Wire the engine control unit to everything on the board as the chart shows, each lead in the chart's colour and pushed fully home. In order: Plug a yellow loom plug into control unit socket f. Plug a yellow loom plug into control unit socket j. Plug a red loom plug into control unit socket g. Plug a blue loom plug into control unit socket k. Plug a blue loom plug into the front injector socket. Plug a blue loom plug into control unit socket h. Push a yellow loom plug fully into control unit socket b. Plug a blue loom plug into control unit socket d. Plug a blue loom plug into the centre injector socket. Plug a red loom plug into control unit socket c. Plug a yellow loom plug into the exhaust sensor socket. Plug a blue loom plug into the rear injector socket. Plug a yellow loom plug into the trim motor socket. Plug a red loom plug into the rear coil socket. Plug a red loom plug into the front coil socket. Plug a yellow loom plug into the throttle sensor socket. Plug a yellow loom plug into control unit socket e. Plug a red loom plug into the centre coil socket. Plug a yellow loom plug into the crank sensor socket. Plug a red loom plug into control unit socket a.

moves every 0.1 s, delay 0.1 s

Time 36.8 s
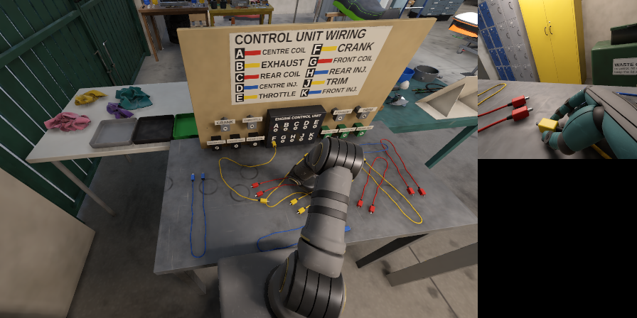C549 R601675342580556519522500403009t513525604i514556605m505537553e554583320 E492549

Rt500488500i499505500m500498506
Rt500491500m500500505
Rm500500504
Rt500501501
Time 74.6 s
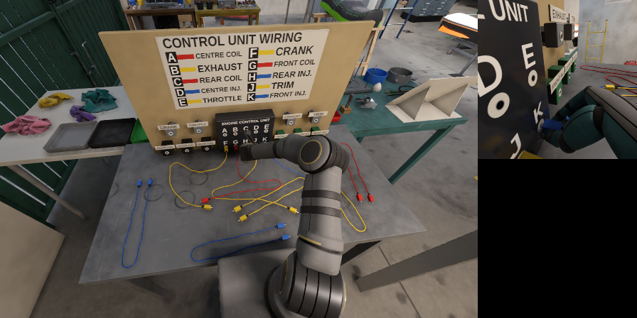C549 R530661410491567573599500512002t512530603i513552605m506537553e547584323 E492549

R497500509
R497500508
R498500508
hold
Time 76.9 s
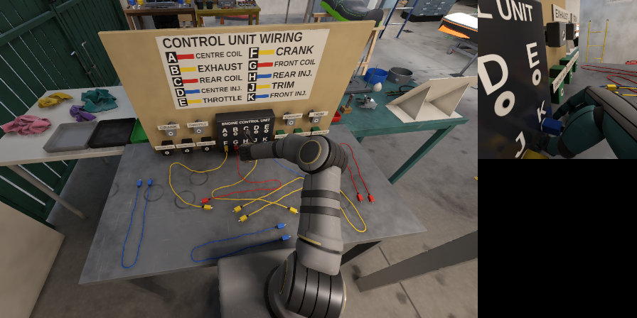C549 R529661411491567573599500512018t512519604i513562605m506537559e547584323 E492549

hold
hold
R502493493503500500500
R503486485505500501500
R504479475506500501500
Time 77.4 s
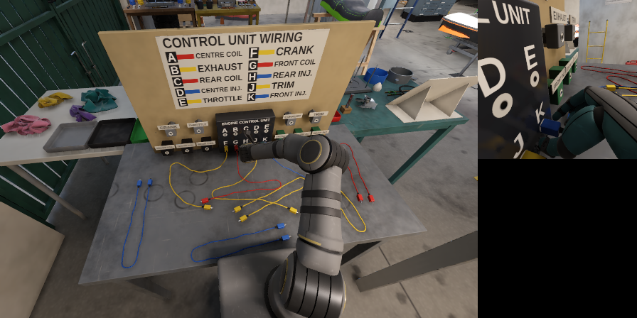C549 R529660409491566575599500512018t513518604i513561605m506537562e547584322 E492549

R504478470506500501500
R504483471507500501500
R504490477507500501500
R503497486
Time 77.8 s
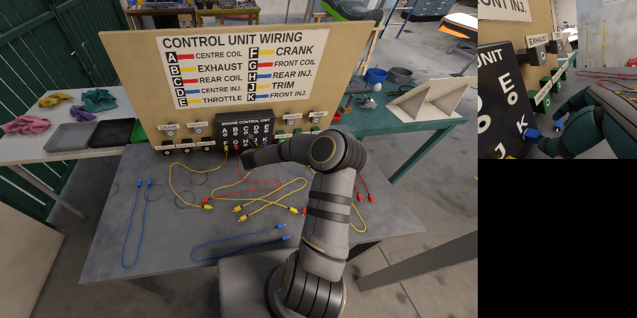C549 R531653399490559580599501513018t513518604i513561605m506537562e549574316 E492549

hold
hold
hold
B500499500
B500491500
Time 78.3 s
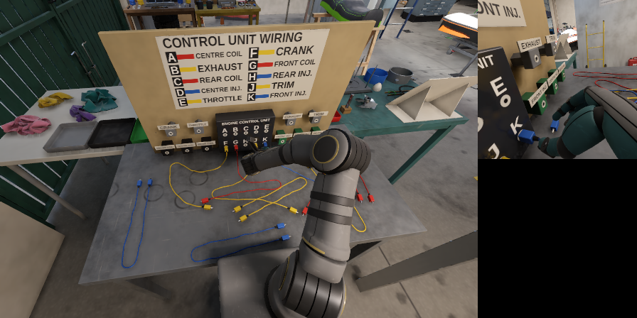C549 R531652397489557582599501513018t513518604i513561605m506537562e549573315 E492549

B500476500
B500460500
B500449500
B500447500
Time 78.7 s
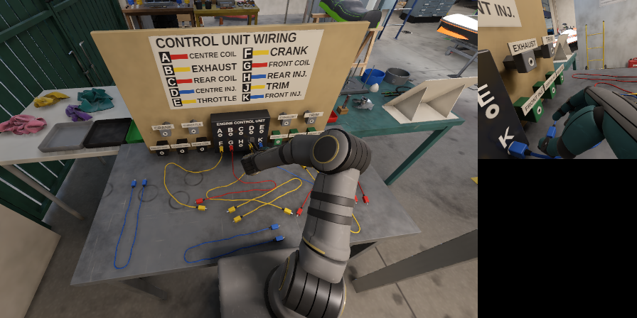C549 R532652397490557582599501512018t513518604i513561605m506537562e553572315 E492549

B500452500
B500463500
B500479500
hold
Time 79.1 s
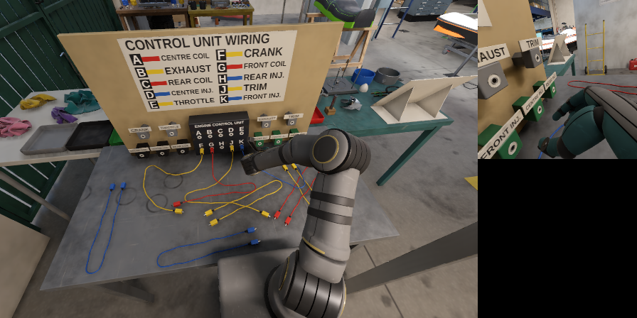C549 R531653397489557581599501513018t513518604i513561605m506537562e548573315 E492549

R496499500
hold
hold
hold
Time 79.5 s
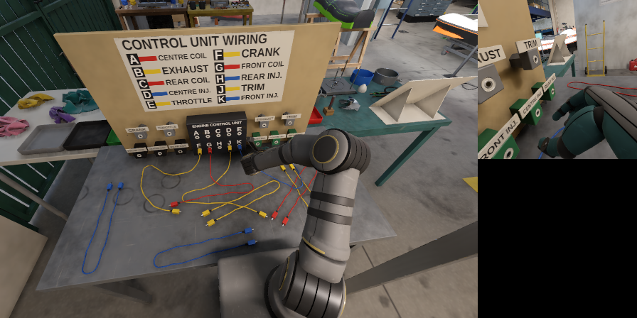C549 R531652397489557582599500513018t513518604i513561605m506537562e550572315 E492549

R501500500500497500500
R502501500500492500500
R504502500500487500500
R505503500500483500500
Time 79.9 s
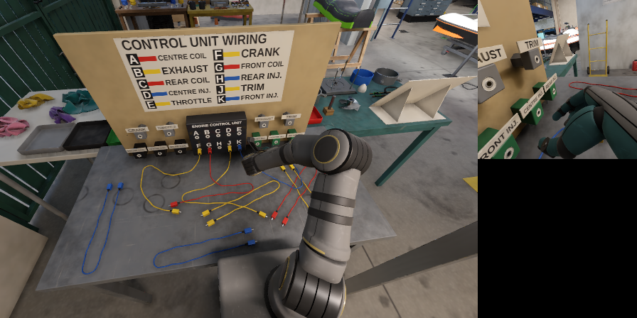C549 R531653397485557581598500518019t513518604i513561605m506537562e551571313 E492549

R506504500500481500500
R505503499500480500500
R505503498500480500500
R505503498500479500500
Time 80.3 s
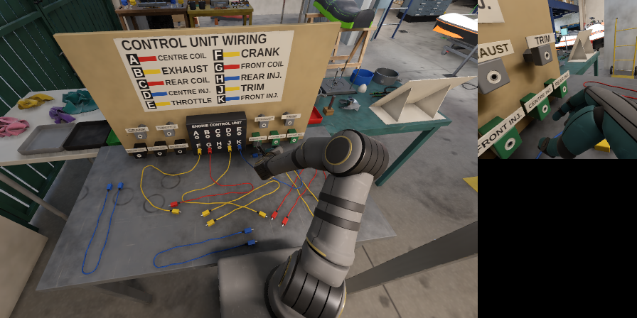C549 R532654397466557575591500541019t513518604i513561605m506537562e556569309 E492549

R504503498500479501500
R504503498500479501500
R504503498500480501500
R504503499500480500500
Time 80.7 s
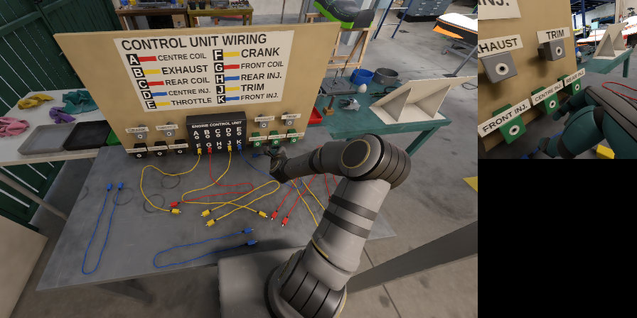C549 R533655396450557565579501561019t513518604i513561605m506537562e561569306 E492549

R504503500500479500500
R503503501500479500500
R503503504500479500500
R502502507500479501500
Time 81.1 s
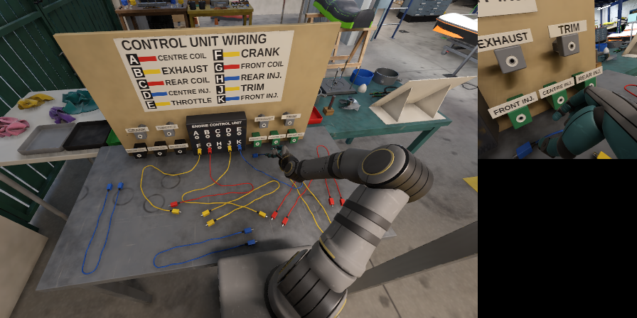C549 R533656395435557550561501579019t513518604i513561605m506537562e571574302 E492549

R500503513500479501500
R501504517501480501500
R500513520501483500500
R499521518501486500500
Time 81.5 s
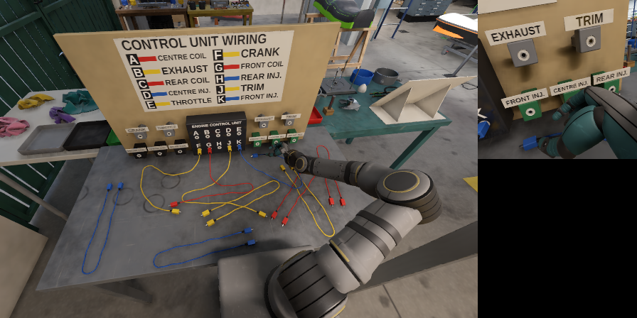C549 R533658398424557531538501593019t513518604i513561605m506537562e586590299 E492549

R497526512
R496523506
R496514502500499500500
R498506501
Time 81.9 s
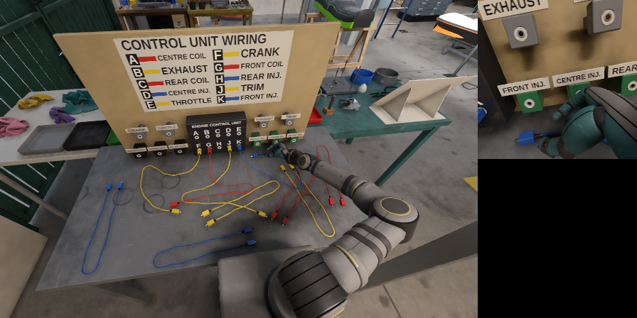C549 R532666402421557521526500597019t513518604i513561605m506537562e590613298 E492549

hold
R500500500
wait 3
R499500500
hold
hold
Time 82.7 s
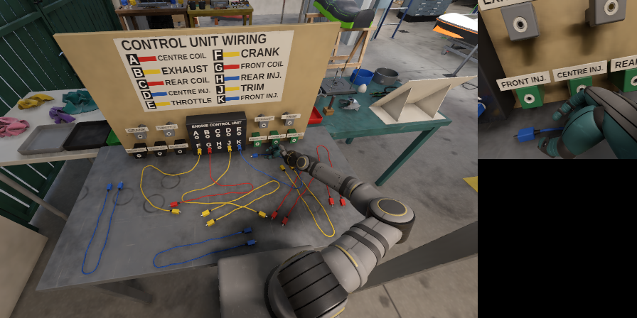C549 R532668403420557521526501597019t513518604i513561605m506537562e590614299 E492549

hold
R492502504500496500500
R484505507500492500500
R476510511500488500500
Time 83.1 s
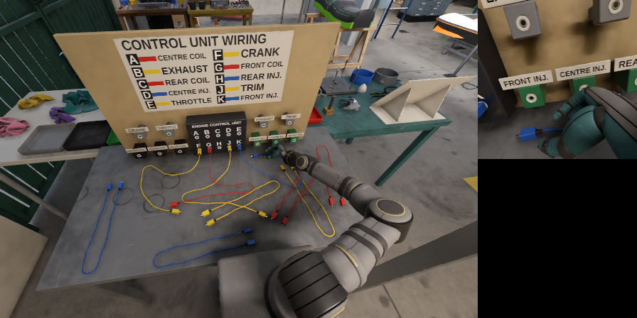C549 R530668403420557518523501597019t513518604i513561605m506537562e590615299 E492549

R474514511500487500500t500502500i500498500
R477516508500490501500i500497500
R483515504t501508499i501492499m500500499
R491509502501498500500t500501500i500499500m499500500
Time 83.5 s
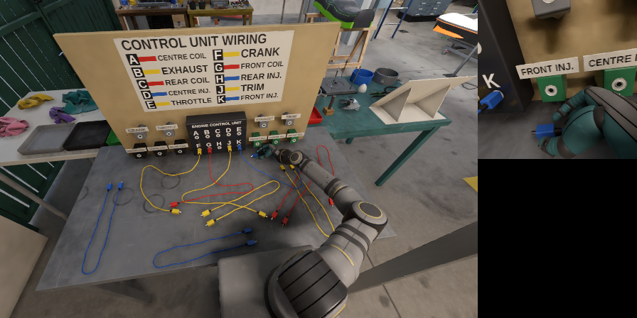C549 R521673406418557507509501600016t513519604i513559605m506537562e584628304 E492549

Rt500506499i500494499m500500499
Rt499498501i499502501m500500501
R500500500t499500500i499499500
Rt500502501i500497501
Rt499504500i500495500
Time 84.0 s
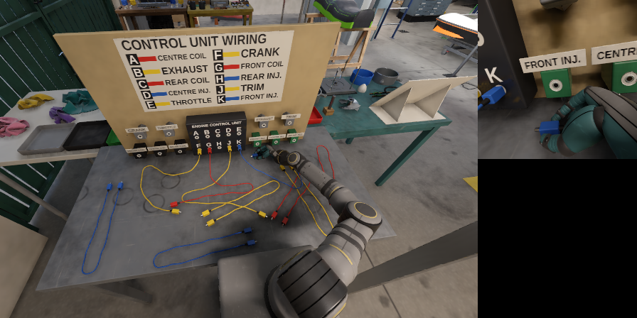C549 R519675406418557506508500600011t513523604i513556605m505537562e582631305 E492549

Ri500495500
Rt499505500i500493500
Rt499500500i500498500
Rt500506498i501492497m500500499
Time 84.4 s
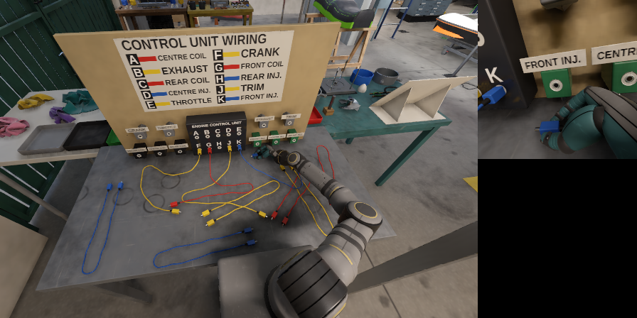C549 R519675406418557506508500600006t513526605i513552606m505537563e582631305 E492549

Rt501512496i502487495m500500497
Rt501514495i502487494
Rt500509497i501493497m500500497
R500498500m500500497
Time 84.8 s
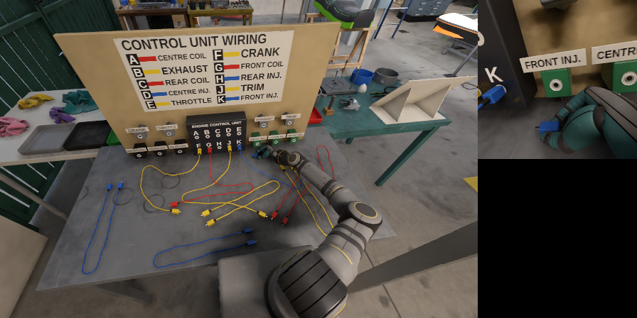C549 R519675406418557506508500600004t514526604i513549605m505537560e582631305 E492549

R501490497500501500500t500511497i502490497
R503479492500503500500m500500497
R506465485500506500500
R508456479500510500500m500500497
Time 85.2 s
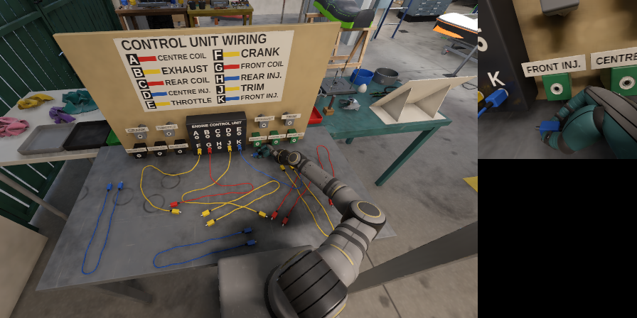C549 R520672405418557508509500600004t513527604i514550605m506537557e584627304 E492549

R509453475500514500500i501489496
R510454474499516500500t501515495i502486494m500500498
R511457475499518500500t502518494i503483493m500500498
R512460477499520500500t502520492i503481491m500501498
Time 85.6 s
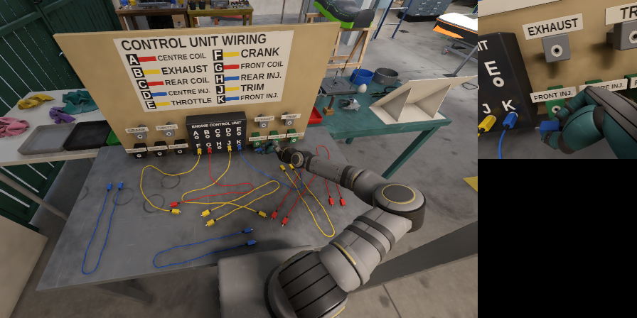C549 R523655397420557521525500597004t513527604i513549605m506537554e587595300 E492549

R510466480500521500500t503523491i503479490
R507473482500521500500t504525489i501476488
R504481485500521500500
R502487487500521500500t506525489i503477488
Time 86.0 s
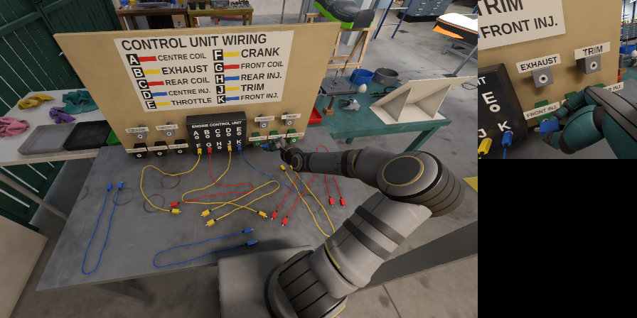C549 R528643390428557540549501587003t511528604i515549605m506538553e570565293 E492549

R500492490500521500500
R499495491500520500500
R498498492500520499500
R497501493500520499500
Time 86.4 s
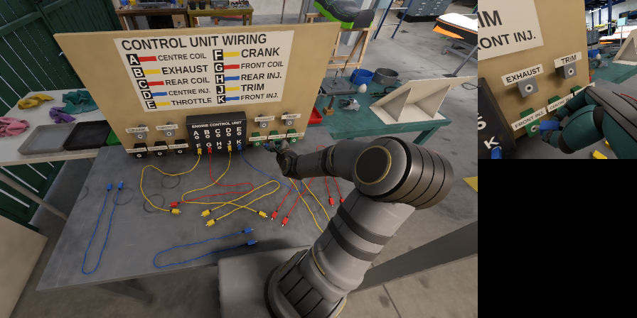C549 R529639386441556558570501571003t513528604i514549605m506538553e554555290 E492549

R496505497499521500500
R494510501499521500500
R492517507499521500500
R490524512499521500500
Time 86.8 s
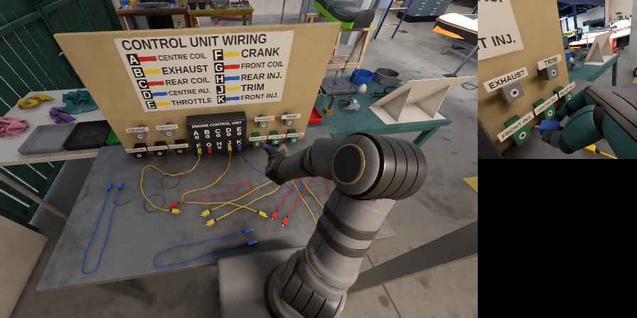C549 R529640385458556572587501550003t513528604i514549605m506538553e546554293 E492549

R488532518499521500500
R487537524500520500500
R487538530500517499500
R488534534500512499500
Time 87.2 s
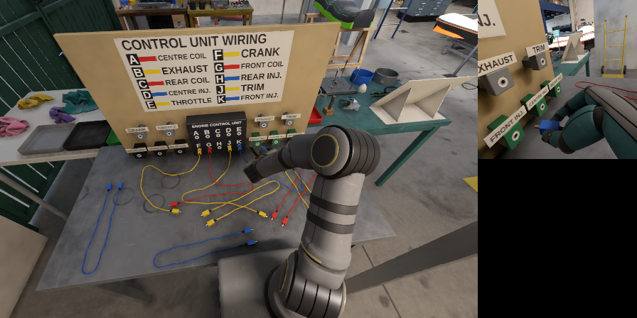C549 R526650391478556580597501526003t513528604i514549605m506538553e544565309 E492549

R492526530500507500500t505524489
R496517524
R498508514
hold
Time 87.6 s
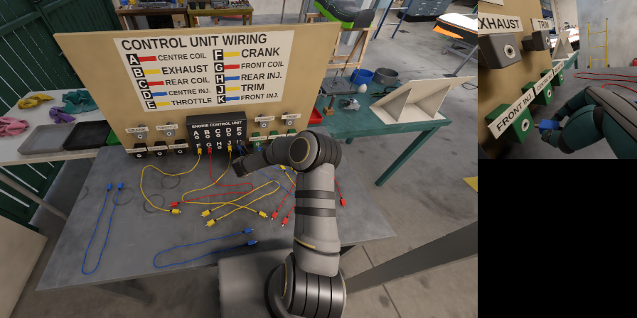C549 R523661402488557581599500514003t515528604i514549605m506538553e540579321 E492549

R500499502t502518493i502482493
R501499501t501510497i501490497
Rt500510497
Ri502489496
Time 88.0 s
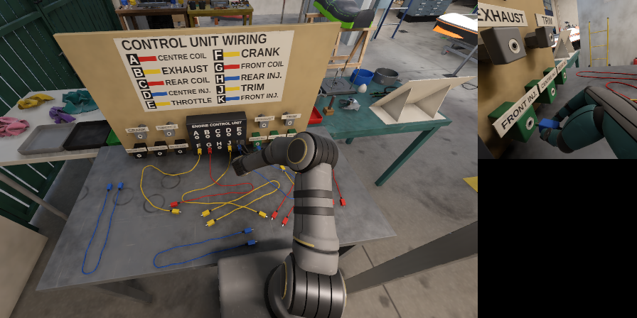C549 R522662404488557582599500514003t516528604i513550605m506538553e539580322 E492549

hold
hold
R501499500
hold
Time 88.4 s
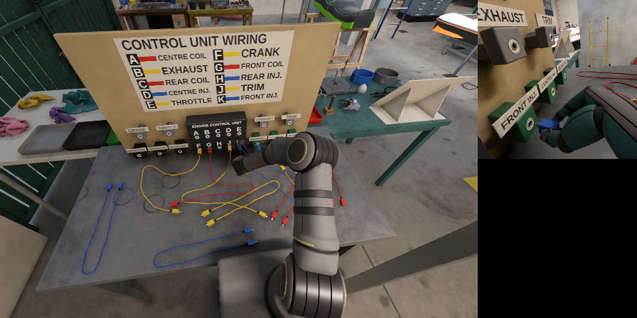C549 R522662404488556582599500514004t516527604i513550605m506538553e539580322 E492549

hold
hold
Rt499511496
R500500500499500500500t498510497i501490497e503502501
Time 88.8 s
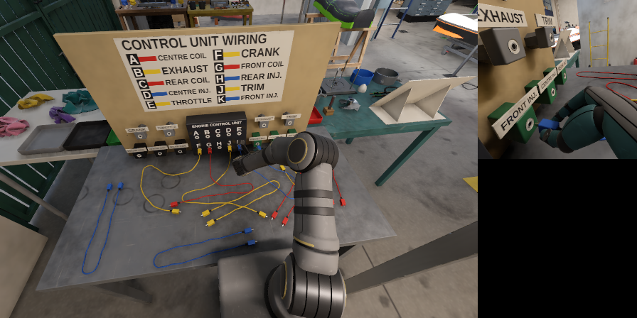C549 R522662404488556582599500514004t516527604i513550605m506538553e539580322 E492549

R501500503494501499500t498509497i501491497
R501500507489501498500t499508497i501492497
R500499509490500499500t499507498
R499500508t500507498i501493497
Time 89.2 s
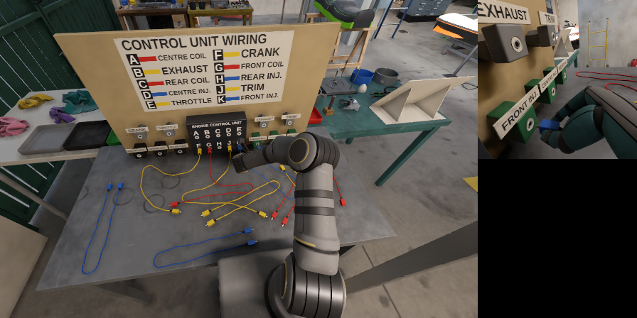C549 R523662405489562578599500513004t514527604i513550605m506538553e540581322 E492549

R500500507i501493498
R500500505t500507498i501494498
hold
R500499502
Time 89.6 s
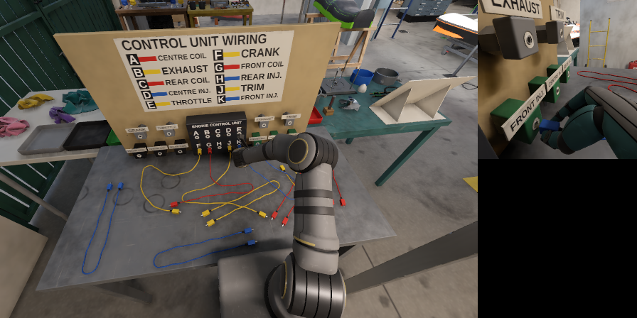C549 R522662407489565575599501514005t514527604i513550605m506538553e540581322 E492549

Rt500508498i501492498
Rt501507498
Rt501508498i501491497
Rt501511496i502487495
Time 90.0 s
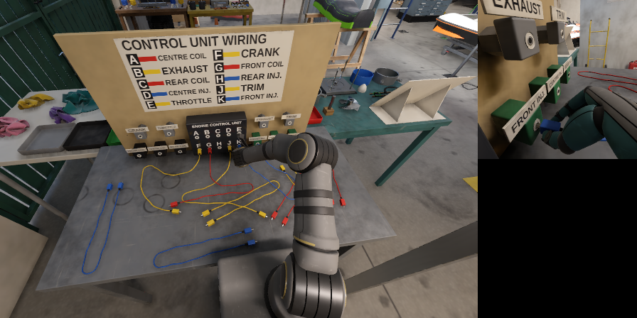C549 R522662407489565575599501514004t513527604i513551605m506538553e540582322 E492549

R499499501t502518494i503481492
R498498502t503521492i504479491
R498498503t503522491i505478490
R498499505
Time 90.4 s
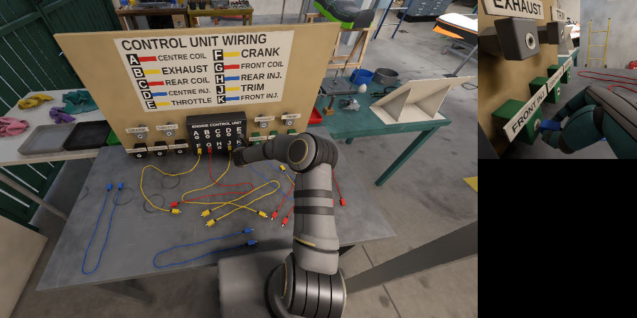C549 R522662408489565575599501514003t513528604i513550605m506538553e540581322 E492549

R497500506
R497499508
R497499508
R497500508
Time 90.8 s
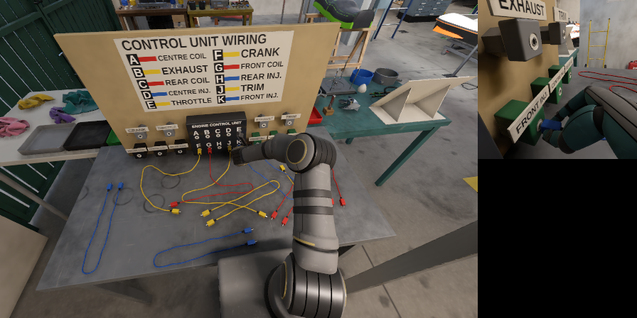C549 R522662409489565575599501513003t513529603i513550605m506538553e539582323 E492549

R497500508
R498500507
R499500506
R499500506
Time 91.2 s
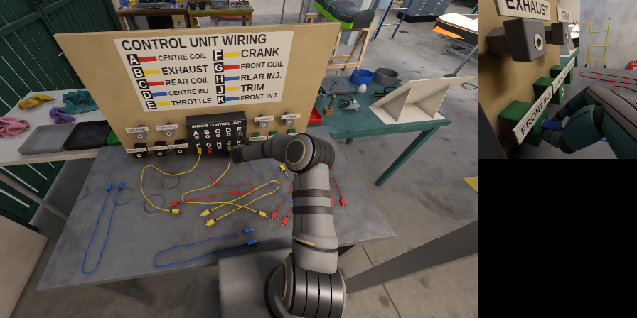C549 R521662410490566575599501513003t512529603i513550605m506538553e539583324 E492549

hold
hold
hold
R499500501t505519492
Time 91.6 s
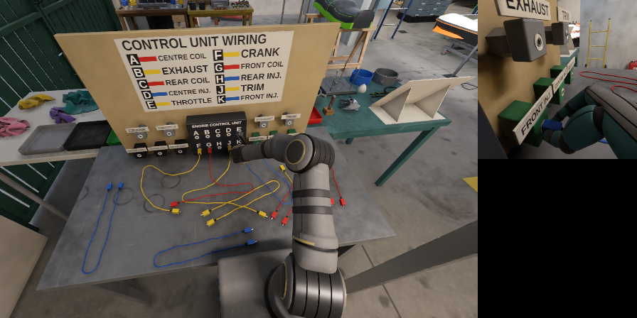C549 R521662410489566575599501513003t512529603i513550605m506538553e539583324 E492549

R500500498t503515495i503482493
R500500498t501505498i501494498
Rt499500500i500501500
Rt499499500i500501500
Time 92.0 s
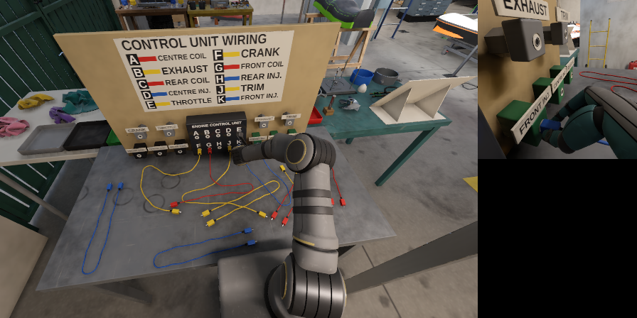C549 R522662409489565575599501514004t513528604i513551605m506538553e539582323 E492549

Rt499499500i500501500
Rt499498500i500502500
Rt499494500i500505500m500500501
Rt500491500i500509499m500500502
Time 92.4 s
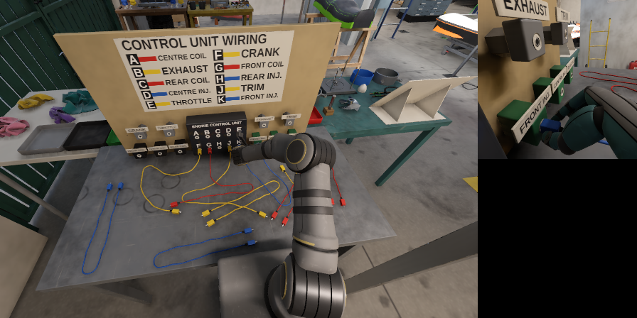C549 R521662409489565575599501514007t512526604i513554606m506538553e539582323 E492549

Ri500507499m500499504
Ri500504500m500500505
Rm500500505
Rt500499501m500500505
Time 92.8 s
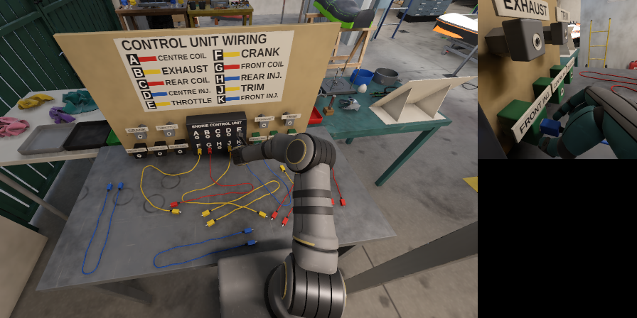C549 R521662409489565575599501514019t512518604i513562605m506538558e539582323 E492549

hold
Rm500499503
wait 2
R502493492501500500500
R503485483501501500500
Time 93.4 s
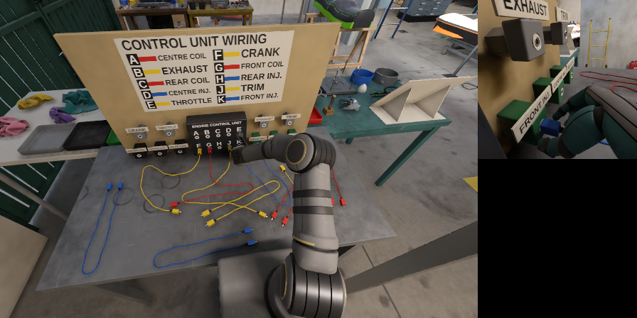C549 R522662409489565575599501514019t512517605i513562605m506537562e539582323 E492549

R506479468502506500500
R508479457502511500500
R509487448502518500500
R510495444501524500500e496490492
